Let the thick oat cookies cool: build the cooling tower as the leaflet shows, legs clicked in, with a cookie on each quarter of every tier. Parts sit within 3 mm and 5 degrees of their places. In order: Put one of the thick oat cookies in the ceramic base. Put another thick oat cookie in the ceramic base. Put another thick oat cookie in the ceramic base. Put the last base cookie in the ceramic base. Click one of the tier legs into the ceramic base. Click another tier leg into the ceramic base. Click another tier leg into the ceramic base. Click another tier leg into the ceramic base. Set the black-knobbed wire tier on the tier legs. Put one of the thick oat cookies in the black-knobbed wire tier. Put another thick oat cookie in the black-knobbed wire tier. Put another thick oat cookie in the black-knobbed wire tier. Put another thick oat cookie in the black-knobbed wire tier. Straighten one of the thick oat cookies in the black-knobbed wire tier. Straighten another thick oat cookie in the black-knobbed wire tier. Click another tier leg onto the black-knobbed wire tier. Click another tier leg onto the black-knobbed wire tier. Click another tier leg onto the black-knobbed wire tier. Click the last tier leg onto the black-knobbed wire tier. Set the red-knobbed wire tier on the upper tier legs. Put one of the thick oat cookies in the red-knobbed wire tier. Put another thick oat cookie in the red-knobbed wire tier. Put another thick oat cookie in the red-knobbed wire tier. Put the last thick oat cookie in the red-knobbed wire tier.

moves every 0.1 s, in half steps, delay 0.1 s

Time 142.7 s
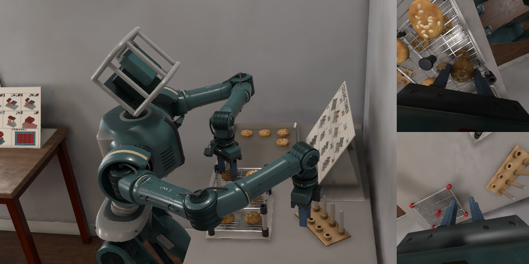C528 R549734537500600500543500590029e482692507 L499747620500600499442501581052e520696692

hold
L498498501
L496496499
L496498499
L496500499
L496502499
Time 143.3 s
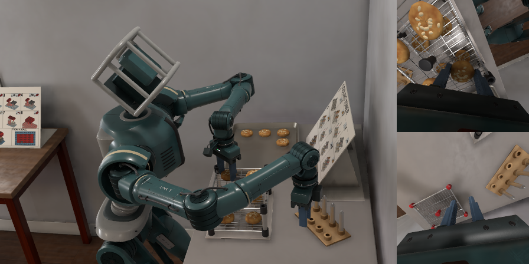C528 R549734537500600500543500590029e482692507 L498747620500600499442501581052e520696691

L496502499
L498502499
hold
hold
L500500500500500500516
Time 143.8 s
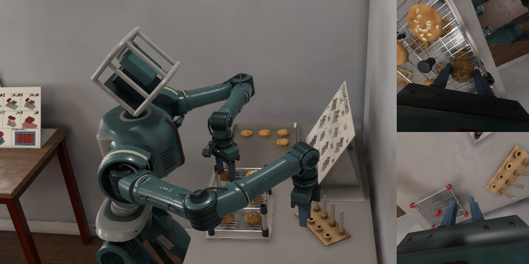C528 R549734537500600500543500590029e482692507 L497747620500600499442501581052e520696691

hold
hold
hold
hold
hold
L500494500
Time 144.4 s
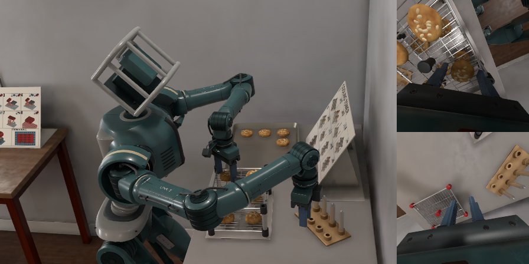C528 R549734537500600500543500590029e482692507 L497747620500600499442501581068e520696691

L500486500
L500474500e496478501
L499462498
L498456484
L498460468
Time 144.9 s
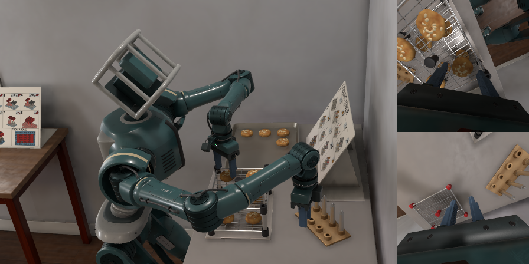C528 R549734537500600500543500590029e482693507 L497739618500600499442501581068e520691690

L495478448
L492494436
L491502432
L493502434
L493506436
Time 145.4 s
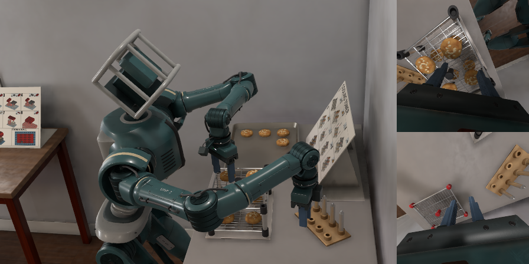C528 R549734537500600500543500590029e482693507 L495736602500600500442500581068e521688672

L495512441
L496526462
L497538482
L499538496
L500530500
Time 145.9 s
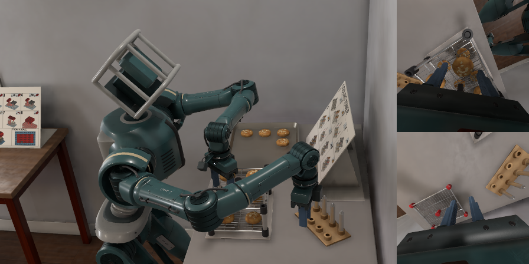C528 R549734537500600500543500590029e482693507 L494744593500600500442500581068e521691663

L501520502
L500514500
L500506500
hold
L500500500500500500497
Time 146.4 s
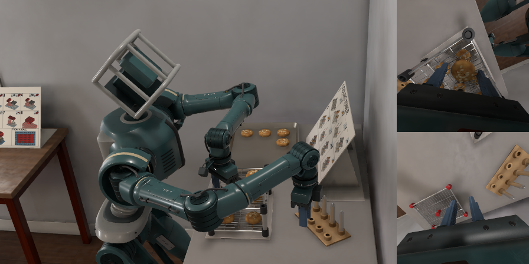C528 R549734537500600500543500590029e482693507 L494747593500600499442500581068e521693663

L500500500500500500509
L500500500500500500497
hold
L500500500500500500497
hold
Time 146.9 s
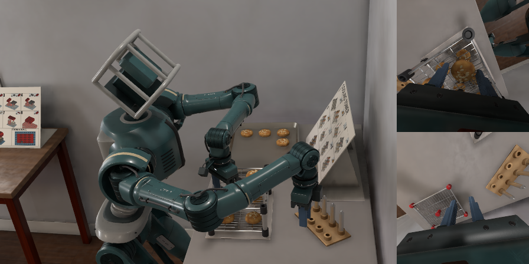C528 R549734537500600500543500590029e482693507 L494747593500600499442500581061e521693663

L500500500500500500497
hold
L500500500500500500497
hold
L500500500500500500497
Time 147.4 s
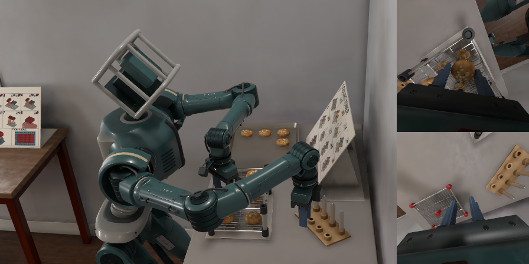C528 R549734537500600500543500590029e482693507 L494747593500600499442500581055e521693663

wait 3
L500498500
hold
L499498498
hold
L498502499
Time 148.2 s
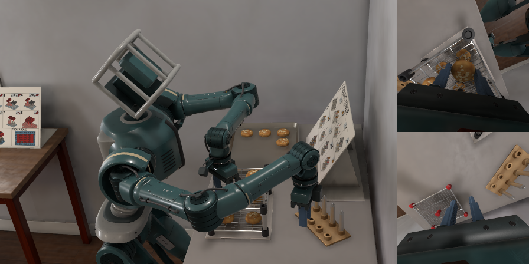C528 R549734537500600500543500590029e482693507 L494747593500600500442500581053e521693663

hold
hold
hold
L500500500500500500515
hold
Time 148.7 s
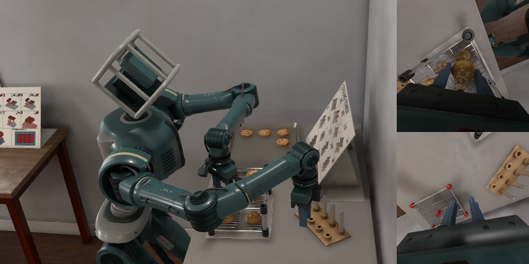C528 R549734537500600500543500590029e482693507 L494747593500600500442500581058e521693662

hold
hold
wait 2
L500494500
L500488500
L500478500
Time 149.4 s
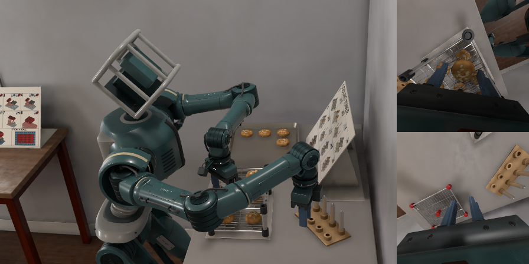C528 R549734537500600500543500590029e482693507 L494746593500600499442501581068e521693662

L502468501
L512462499
L524460496
L542474495
L556490494
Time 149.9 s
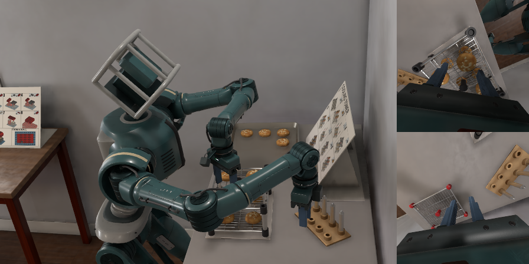C528 R549734537500600500543500590029e482693507 L499737592500600499442501581068e520688663

L560500493
L560502493
L558508491
L552516493
L531528494
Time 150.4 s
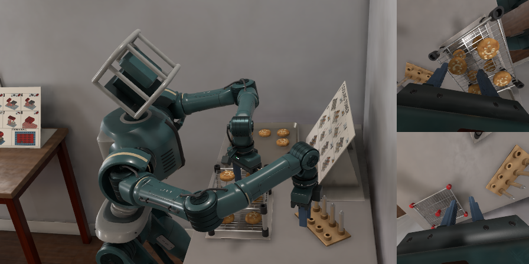C528 R549734537500600500543500590029e482693507 L515738590500600500442500581068e521691664

L512536497
L501534498
L498528499
L498518501
L498510501
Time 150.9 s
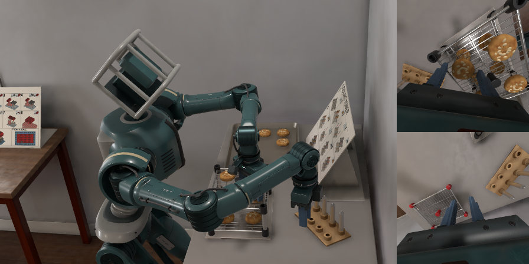C528 R549734537500600500543500590029e482693507 L516746589500600500442500581068e521695664

L500506500
L500502500
hold
L500500500500500500497
L500500500500500500496
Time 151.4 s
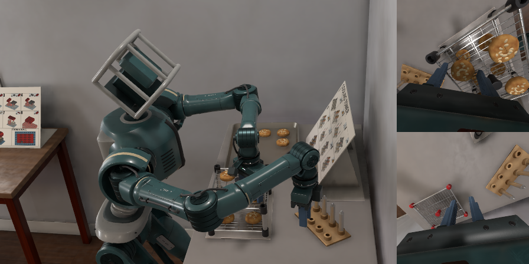C528 R549734537500600500543500590029e482693507 L516747589500600500442500581066e521695664

hold
L500500500500500500497
hold
L500500500500500500497
hold
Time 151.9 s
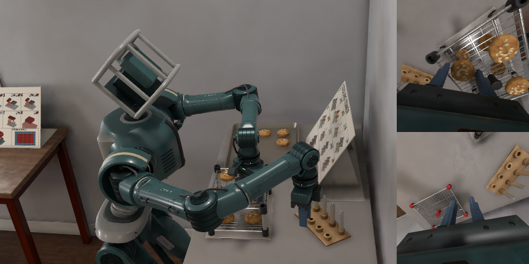C528 R549734537500600500543500590029e482693507 L516747589500600499442500581058e521695664

L500500500500500500497
hold
L500500500500500500497
hold
hold
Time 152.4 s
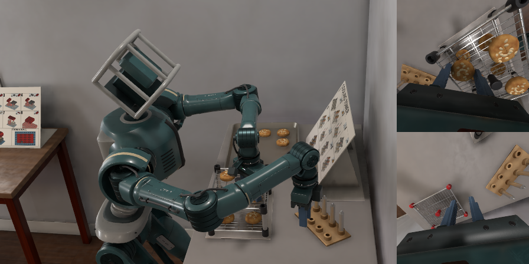C528 R549734537500600500543500590029e482693507 L516747589500600500442500581052e521695664

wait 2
L498498501
L498496499
L498496499
L498500499
hold
L498502501
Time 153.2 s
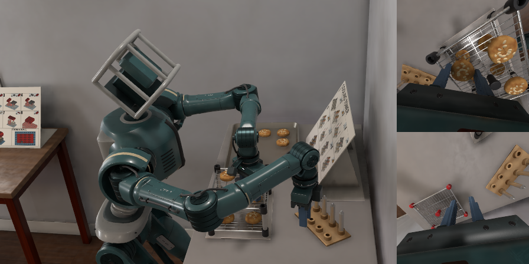C528 R549734537500600500543500590029e482693507 L516747589500600500442500581052e521695664

hold
hold
hold
L500500500500500500515
hold
hold
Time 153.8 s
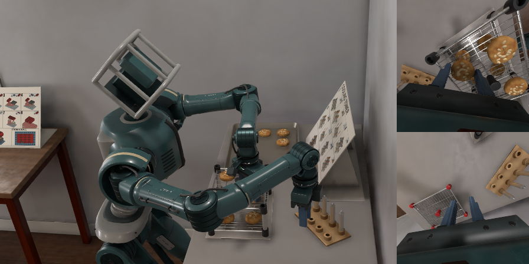C528 R549734537500600500543500590029e482693507 L516747589500600499442501581064e521695664

hold
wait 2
L500492500
L499482498
L499462498
L499448504
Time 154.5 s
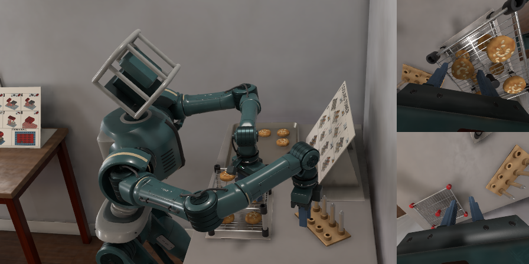C528 R549734537500600500543500590029e482693507 L515744589500600500442500581067e521693663

L507444527
L516450554
L526470576
L531492587
L531502593
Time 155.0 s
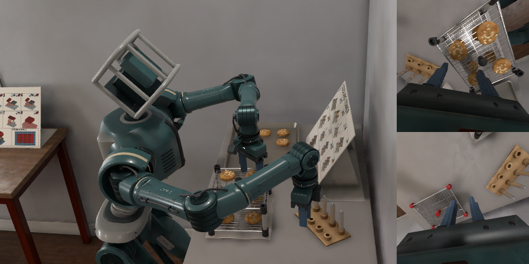C528 R549734537500600500543500590029e482693507 L520732602500600499442501581067e521689679

L529502596
L531498595
L533496595
L535500594
L535504594e468506576
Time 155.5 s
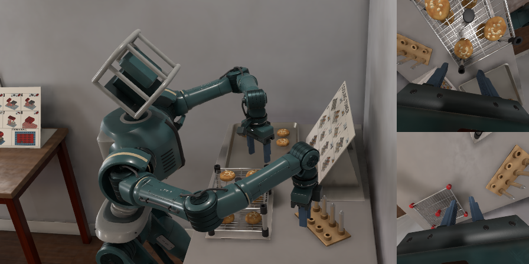C528 R549734537500600500543500590029e482693507 L529732628500600499442501582067e516692703

L534506592
L533506593
L531508593
L531510593
L533516593
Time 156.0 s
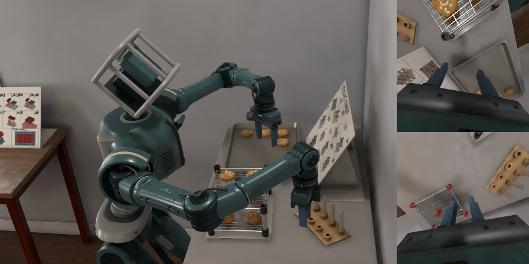C528 R549734537500600500543500590029e482693507 L538734654500600499442501582067e505696722

L532522591
L532526589
L532528589
L530528589
L530526589
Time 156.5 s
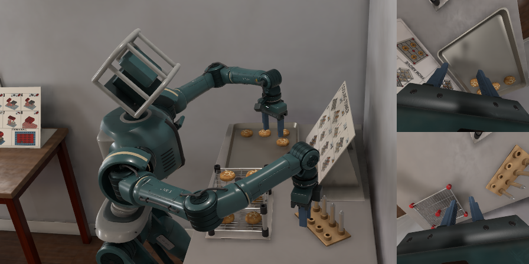C528 R549734537500600500543500590029e482693507 L547741679500600499442501582067e494700733

L532526589
L532528589
L528526582
L525522572
L520518559
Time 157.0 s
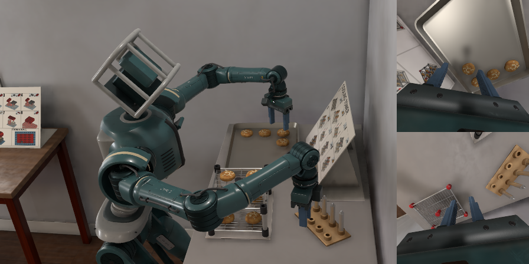C528 R549734537500600500543500590029e482693507 L555748703500600499442501582067e489702737

L515514548e495496503
Re500502500 L511510532
L507506519e500498500
hold
L501500502
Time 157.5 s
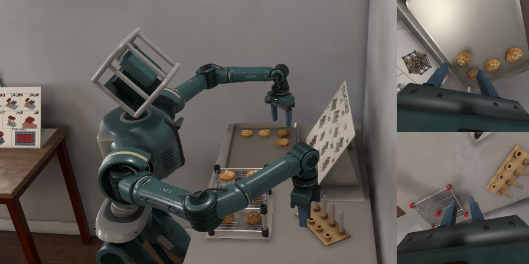C528 R549734537500600500543500590029e482692507 L558750712500600499442501582067e488702738

hold
hold
R503500510
R506502521
R511508541
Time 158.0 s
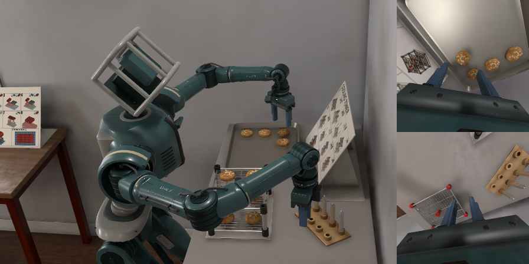C528 R550734538500600500543500590029e483692508 L558751712500600500442500581067e488702738

R517512558
R524512574
R528512584
R528516584
R528518584
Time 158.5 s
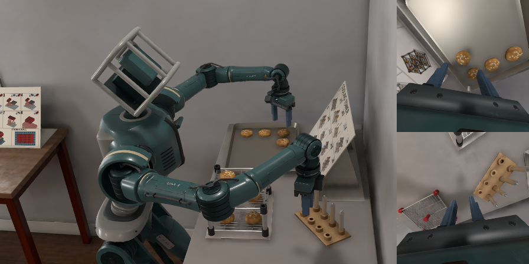C528 R556737557500600500543500590029e493693521 L558751712500600500442500581067e488702738

R529514586
R527510588
R527512588
R529516587
R529518586
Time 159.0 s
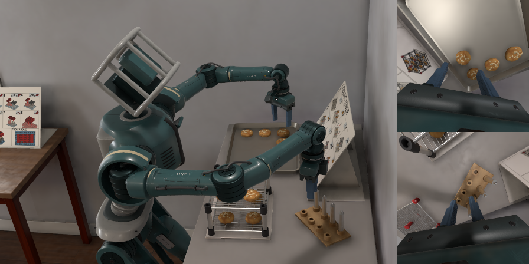C528 R564741581499600500543500590029e502694543 L558751712500600500442500581067e488702738

R527520580
R524534566
R517552547
R509560527
R502560508
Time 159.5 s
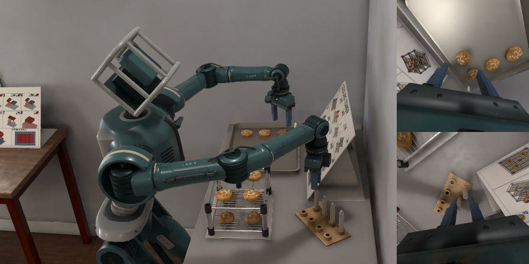C528 R569751598499600500543500590029e504700563 L558751712500600500442500581067e488702738

R501556498
R501550496
R499538498
R500526500
R500518500
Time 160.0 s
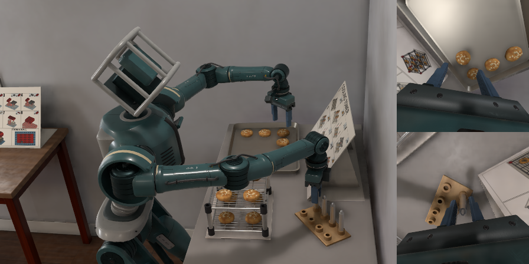C528 R570765598500600500543500590029e504706563 L558751712500600499442500581067e488702738

R500512500
hold
hold
hold
R500500500500500500495
R502500501500500500471
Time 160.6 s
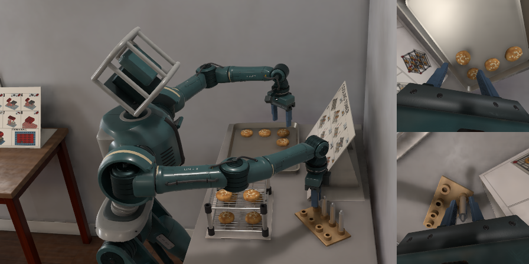C528 R570767598500600500543500590029e503707563 L558751712500600499442500581067e488702738

hold
hold
hold
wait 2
R500492500
R500484500
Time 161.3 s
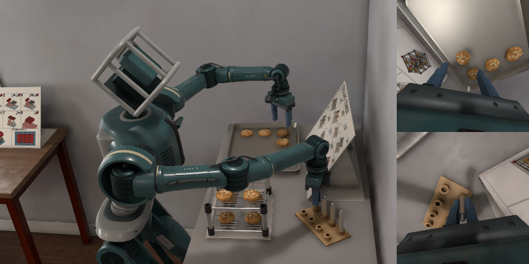C528 R570767599500600500543500590014e504706564 L558751712500600499442500581067e488702738

R500470500
R498456499
R493440498
R487430497
R470426495
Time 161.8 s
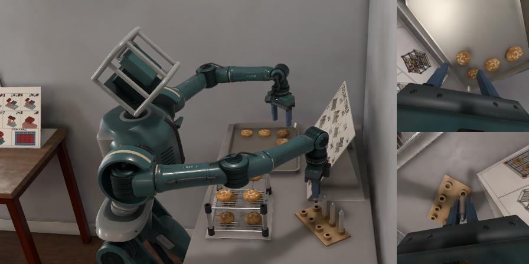C528 R569755598500600500543500590014e504699560 L558751712500600499442500581067e488702738

R454426489
R445428487
R441430487
R437436488
R432442487
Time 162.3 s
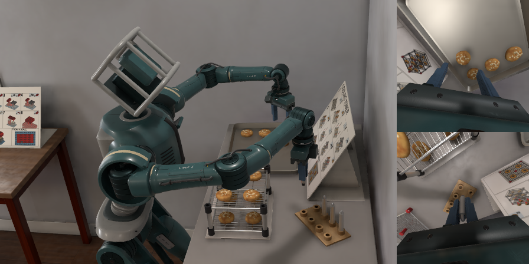C528 R555735595501600500543500590014e501690543 L558751712500600499442501581067e488702738

R423452483
R418464480
R414480481e472478441
R409492483e468472442
R409496483
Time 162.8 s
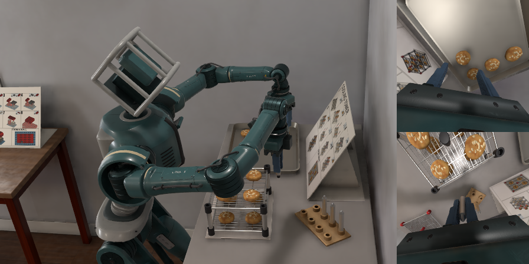C528 R534725591501600500543499590014e494684526 L558751712500600499442501581067e488702738

R412498482
R412500482
R411502482
R409502484
R409500484e471490466
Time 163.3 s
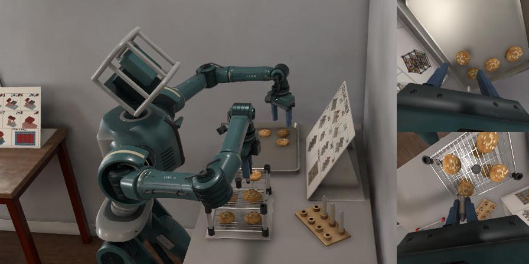C528 R509725586501600500543500590014e486683514 L558751712500600499442501581067e488702738

R413500483
R415500485
R426502486
R437508488
R452520492
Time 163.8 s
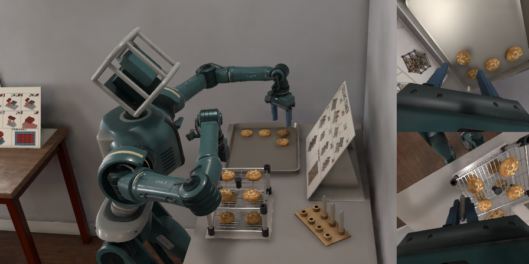C528 R487725581501600500543500590014e479682507 L558751712500600499442501581067e488702738

R467530494
R482530496
R493526498
R498520499
R500512500
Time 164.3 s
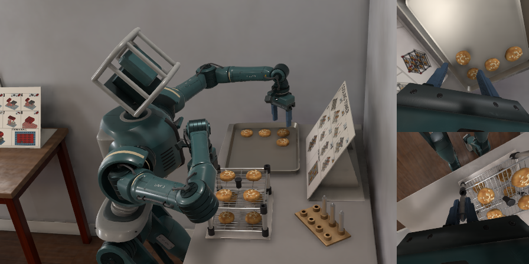C528 R480732580500600500543500590014e479685505 L558751712500600499442501581067e488702738

hold
hold
hold
R500502500
R501506502
R499508502
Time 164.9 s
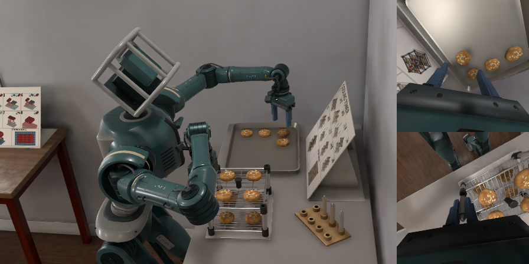C528 R480734580500600500543500590014e479686505 L558751712500600500442500581067e488702738

R499510502e501496502
R501510502
R500508500
R500510500
R500510500
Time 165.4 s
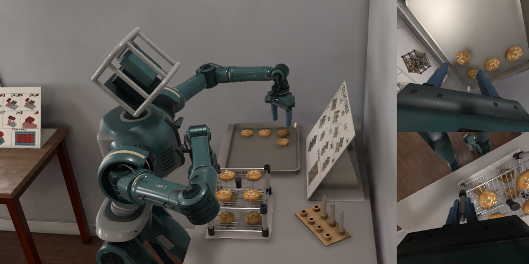C528 R480737581500600500543500590014e479686506 L558751712500600500442500581067e488702738

R500510500
R499510498
R499510498
R500510500
R498512501
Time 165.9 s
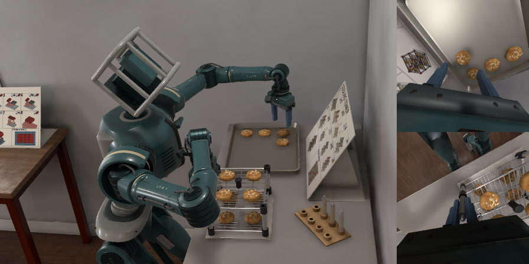C528 R480739580500600500543500590014e480688505 L558751712500600500442500581067e488702738

R498512501
R498510501
R500510500
R498514501
R498518501
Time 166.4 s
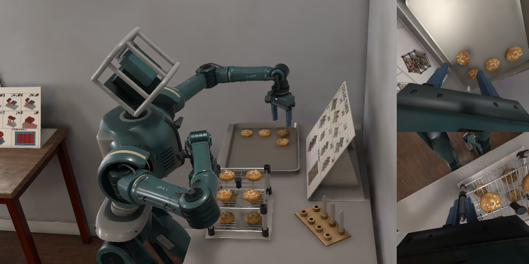C528 R480741580500600500543500590014e480689505 L558751712500600499442501581067e488702738

R502500499
R500500500
hold
hold
hold
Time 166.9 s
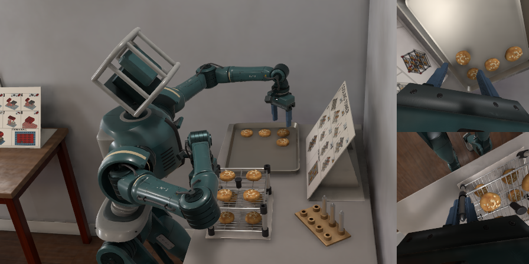C528 R480741580500600500543500590014e480689505 L558751712500600499442501581067e488702738

hold
R500500500500500500515
R498500501
hold
R500500500
hold
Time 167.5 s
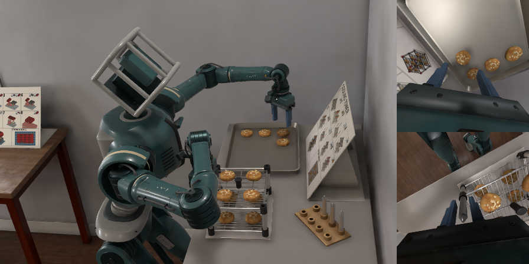C528 R480741580500600500543500590029e480689505 L558751712500600499442501581067e488702738

hold
R500494500
R500484500
R500470500
R500458500
R502440499
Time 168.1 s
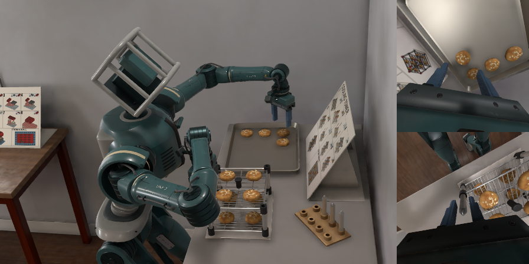C528 R480734580500600500543500590029e479686506 L558751712500600500442500581067e488702738

R508430498
R536446503
R568470507e512490515
R589490508
R595502508
